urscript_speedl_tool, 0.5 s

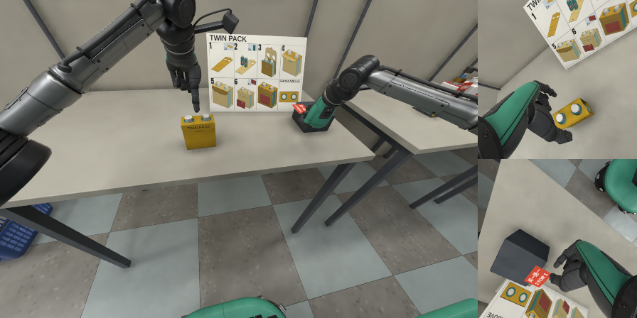R 259 281 510, -12 41 91, 2 91 -41, 4, tips 15 33 124, 16 61 125, 6 43 74, -10 40 66, -21 39 60. L -112 215 435, 3 99 -14, 23 -14 -96, 57, tips 15 2 124, 15 -96 125, 6 -44 74, -10 -41 65, -22 -39 60. Base. Head -12 32. Camera 375, 3 72 70, 100 -5 0

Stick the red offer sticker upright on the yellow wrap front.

speedl(in_tool([0.001, 0.006, 0.005, -0.02, -0.06, -0.07]), a=5) # right
rq_move(242) # right
set_thumb([0.000, 0.000, 0.000]) # right
set_index([0.000, 0.000, 0.000]) # right
set_middle([0.000, 0.000, 0.000]) # right
set_ring([0.000, 0.000, 0.000]) # right
set_little([0.000, 0.000, 0.000]) # right
speedl(in_tool([0.000, 0.000, 0.000, 0.00, 0.00, 0.00]), a=5) # left
rq_move(103) # left
set_thumb([0.000, 0.000, 0.000]) # left
set_index([0.000, 0.000, 0.000]) # left
set_middle([0.000, 0.000, 0.000]) # left
set_ring([0.000, 0.000, 0.000]) # left
set_little([0.000, 0.000, 0.000]) # left
set_base([0.000, 0.000, 0.000])
set_head([0.00, 0.00])
